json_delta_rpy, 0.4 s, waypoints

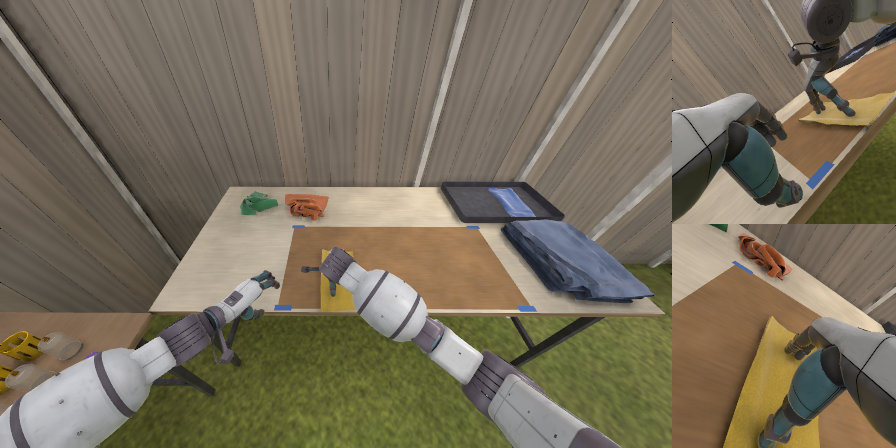R 633 0 819, 2 0 -100, 99 -13 2, 119, tips 21 -14 152, 30 129 154, 6 131 154. L 500 225 882, 44 -24 -87, -77 41 -50, 73, tips 22 -11 154, 30 -105 155, 5 -105 154. Base. Head 0 42. Camera 119 0 1550, 74 0 -67, 0 -100 0

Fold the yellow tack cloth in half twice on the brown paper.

{"right": {"position": {"x": -15.8, "y": 1.5, "z": -2.8}, "rotation": {"roll": -0.1, "pitch": 0.4, "yaw": -0.9}, "thumb": {"thumb_x": 0.5, "thumb_y": -0.4, "thumb_z": -0.6}, "index": {"index_x": -0.1, "index_y": -0.2, "index_z": 0.0}, "middle": {"middle_x": 0.5, "middle_y": -2.4, "middle_z": 0.7}}, "left": {"position": {"x": 0.2, "y": 0.0, "z": -0.3}, "grip": 0.62, "thumb": {"thumb_x": 0.1, "thumb_y": 0.2, "thumb_z": 0.0}, "index": {"index_x": 0.0, "index_y": -0.2, "index_z": 0.0}, "middle": {"middle_x": 0.0, "middle_y": -0.1, "middle_z": 0.0}}, "head": {"pan": 0.0, "tilt": -0.1}}
